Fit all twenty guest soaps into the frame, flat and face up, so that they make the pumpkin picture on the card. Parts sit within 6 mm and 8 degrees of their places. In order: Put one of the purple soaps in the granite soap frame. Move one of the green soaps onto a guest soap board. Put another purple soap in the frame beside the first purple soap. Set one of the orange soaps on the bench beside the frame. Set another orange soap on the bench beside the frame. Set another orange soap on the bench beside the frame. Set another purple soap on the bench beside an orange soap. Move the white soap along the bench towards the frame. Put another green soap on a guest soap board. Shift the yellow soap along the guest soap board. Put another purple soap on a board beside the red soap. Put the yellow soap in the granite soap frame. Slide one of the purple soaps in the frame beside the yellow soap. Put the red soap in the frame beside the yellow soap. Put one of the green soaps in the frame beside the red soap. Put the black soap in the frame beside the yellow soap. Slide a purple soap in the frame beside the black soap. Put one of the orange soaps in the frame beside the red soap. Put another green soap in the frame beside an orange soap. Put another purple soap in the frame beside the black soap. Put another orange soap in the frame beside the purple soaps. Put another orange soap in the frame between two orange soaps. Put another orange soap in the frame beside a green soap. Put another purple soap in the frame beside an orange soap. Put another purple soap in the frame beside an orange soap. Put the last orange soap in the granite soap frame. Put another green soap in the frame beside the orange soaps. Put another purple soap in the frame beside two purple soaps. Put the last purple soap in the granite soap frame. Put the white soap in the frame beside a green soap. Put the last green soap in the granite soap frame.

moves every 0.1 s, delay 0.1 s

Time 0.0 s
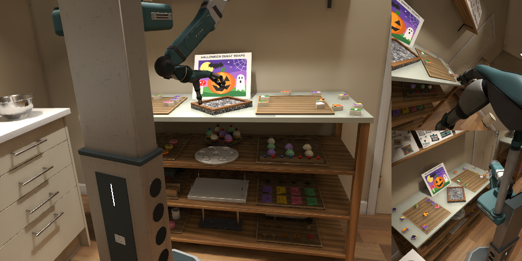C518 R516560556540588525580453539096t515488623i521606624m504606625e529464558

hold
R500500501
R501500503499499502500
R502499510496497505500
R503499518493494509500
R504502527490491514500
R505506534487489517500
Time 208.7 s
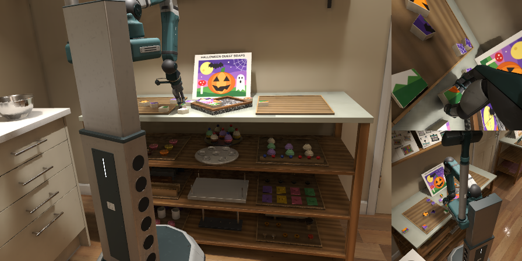C518 R478593657518597485514513598037t515520624i521573625m504572625e472449643

R523472493500508500500
R540486488500513500500
R557496483501518500500
R569500478501521500500
R574500475501521500500
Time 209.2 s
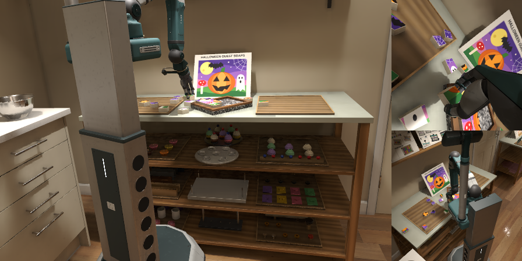C518 R490581653515598484528512595037t515520624i521572625m504572625e481438632

R574500475501520500500
R568500476500517500500
R558500479500514500500
R538499485501509499500
R520499491501504499500
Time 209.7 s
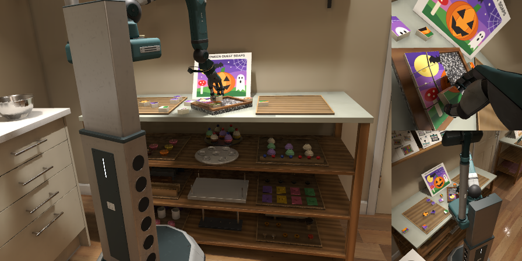C518 R529581640507598481562511578037t515520624i521572625m504572625e499439616

R508500496500501499500
R503500498
hold
hold
R499501499500501500500
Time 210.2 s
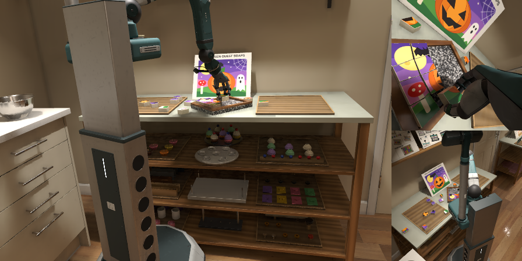C518 R534581638507598481565510576037t515520624i521572625m504572625e501439614

R499503499
R500507499500501500500
R500510499
R500510499500501500500
R500507500
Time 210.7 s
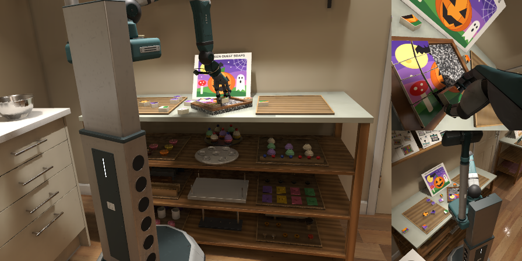C518 R534584637506598481565510575037t515520624i521572625m504572625e502442614

R499505500
R497503501500500500500
R496501502
R495500502
R497501501499500502500
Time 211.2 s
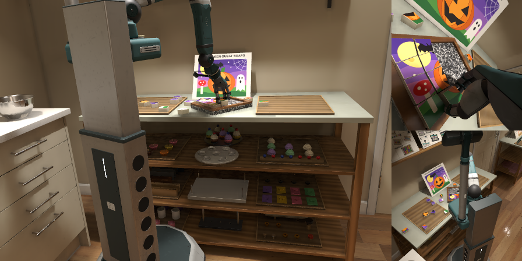C518 R533587637506598482566510575037t515520624i521572625m504572625e502444615

R500502501497500504500
R503503502494499508500
R505504503491499512500t501506499i499496499m500497499
R504503502493500509500t500502500i500499500m500499500
R502502500t500499500i500501500m500501500
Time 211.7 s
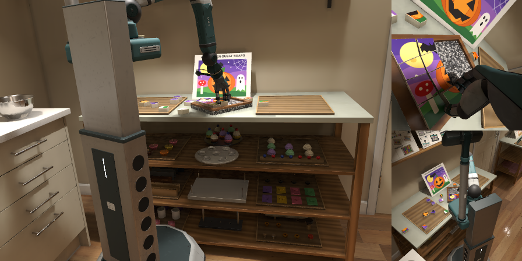C518 R533588638495596474563524574037t515520624i521572625m504572625e502445615

Rt500497500i500503500m500504500
Rt500495500i500505500m500505500
Rt500494500i500507500m500507500
Rt500496500i500505500
hold
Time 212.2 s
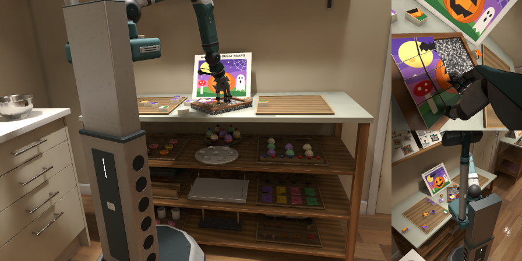C518 R533588638492596472562527573046t515516624i521577625m504577625e503445615

hold
R499494500
R499488501
R498484501500499500500
R495482502t500499500i500501500
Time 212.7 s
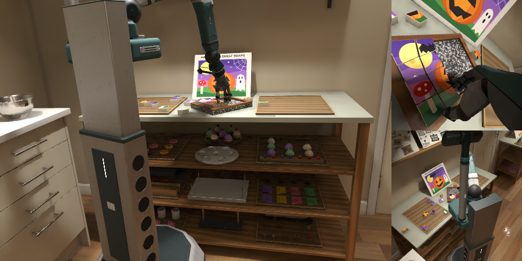C518 R533587638492596472562527573052t515513624i521580625m504581625e502443615

R484488507500497500500
R470496513501495500500
R455499520502493500500
R443499525502490501500
R437500527502488501500
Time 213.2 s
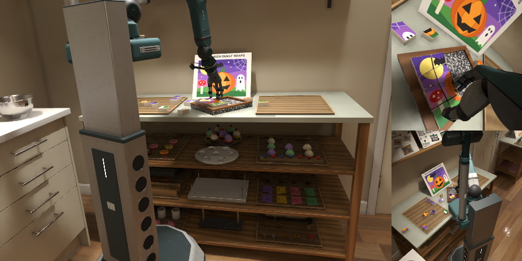C518 R524581642494596472558526577053t515513624i521581625m504581625e495437619

R435500528502487501500
R434500529503487501500
R432500531503486501500
R431501530502485502500
R432502529502485502500
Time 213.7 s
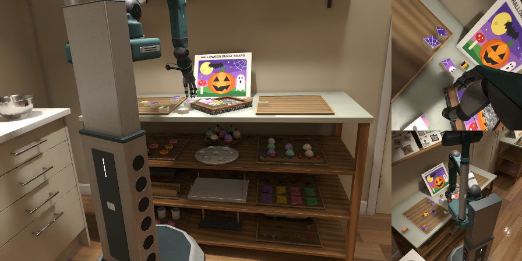C518 R488581659500597476535522591053t515512624i521581625m504581625e475435634

R433505528502486502500
R434507528503487502500
R439507525502488502500
R447507520502490502500
R464506514502494502500
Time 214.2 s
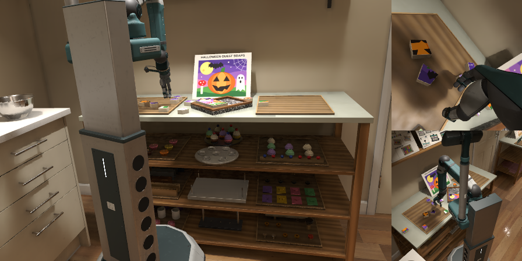C518 R454583674503598480510520598053t515512624i521581625m504581625e452438645

R480503508501497501500
hold
hold
hold
R499501500
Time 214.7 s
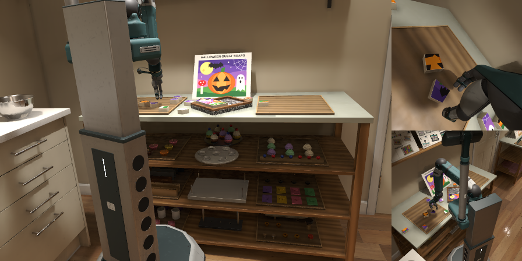C518 R445585678503598482503518598053t515512624i521581625m504581625e445441647

R499501500
R495500500500499500500
R491502499500498500500
R487507498500497500500
R484513498500497500500
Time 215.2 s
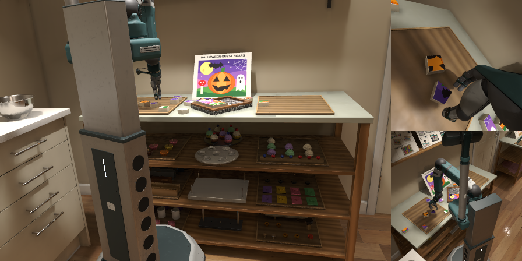C518 R443585678503598482502518598053t515512624i521581625m504581625e443441647

R489518500500498500500
R495520500500499500500t500505500i500495500m500495500
R498514500
R499506501t500505500i500495500m500495500
Rt500504500i500495500m500495500
